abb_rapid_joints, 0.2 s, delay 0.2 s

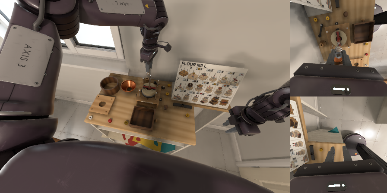R joints 125 78 -134 124 -78 1 34, 365 -340 212, 0 0 -100, -99 -17 0, 26. L joints 117 10 -126 69 -70 35 -137, 591 95 306, 0 0 -100, -97 24 0, 22. Torso joints 870. Base. Head 12 56. Camera 126 14 719, 54 12 -83, 22 -98 0
T_ROB_R: MoveAbsJ [125.2,77.6,-133.7,123.7,-78.4,0.8,33.8], vmax, fine, tool0;
T_ROB_R: g_MoveTo 25.6;
T_ROB_L: MoveAbsJ [116.7,9.6,-125.9,68.7,-70.3,35.2,-136.8], vmax, fine, tool0;
T_ROB_L: g_MoveTo 22.5;
Set_torso [870.1];
Set_base [0.0,0.0,0.0];
Set_head [12.5,56.0];

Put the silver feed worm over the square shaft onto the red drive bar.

T_ROB_R: MoveAbsJ [125.2,77.6,-133.7,123.8,-78.4,0.8,34.0], vmax, fine, tool0;
T_ROB_L: MoveAbsJ [114.7,8.6,-125.4,68.6,-69.2,33.6,-134.7], vmax, fine, tool0;
T_ROB_L: g_MoveTo 10.8;
